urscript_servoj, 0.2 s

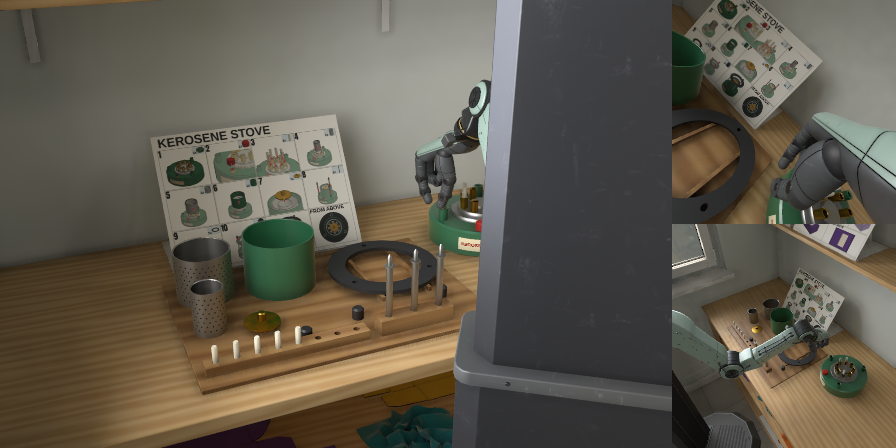R joints -16 23 95 20 -85 -30, 640 243 141, 1 0 -100, 65 76 1, 7, tips 19 38 148, 21 75 150, 7 53 89, -14 49 80. Torso joints 730. Base. Camera -787 89 721, 88 23 -41, 24 -97 -2
servoj([-0.2709, 0.3929, 1.6663, 0.3409, -1.4910, -0.5178])
rq_move(240)
set_thumb([0.019, 0.038, 0.148])
set_index([0.021, 0.075, 0.150])
set_middle([0.007, 0.053, 0.089])
set_ring([-0.014, 0.049, 0.080])
set_torso([0.730])
set_base([0.000, 0.000, 0.0000])

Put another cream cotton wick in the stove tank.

servoj([-0.3399, 0.3022, 1.7890, 0.3071, -1.5110, -0.4481])
set_thumb([0.020, 0.038, 0.148])
set_index([0.020, 0.075, 0.150])
set_ring([-0.014, 0.049, 0.079])
set_base([0.000, 0.000, -0.0001])
